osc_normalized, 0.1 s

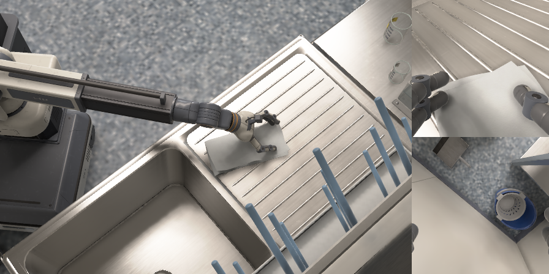R 629 23 1023, 0 0 -100, 0 100 0, 126, tips 0 -75 146, 12 74 147, -12 74 147. L 103 1030 919, -9 82 -57, 99 3 -11, 67, tips 0 43 145, 12 -40 147, -12 -42 146. Camera 808 888 2418, -41 -4 -91, -9 100 0

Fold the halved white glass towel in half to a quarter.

[0.000, 0.000, 0.000, 0.000, 0.000, 0.000, -1.00, 0.000, 0.000, 0.000, 0.000, 0.000, 0.000, 0.000, 0.000, 0.000, 0.003, 0.000, 0.001, 0.000, 0.000, 0.000, -0.16, 0.000, 0.000, 0.000, 0.000, 0.000, 0.000, 0.000, 0.000, 0.000]
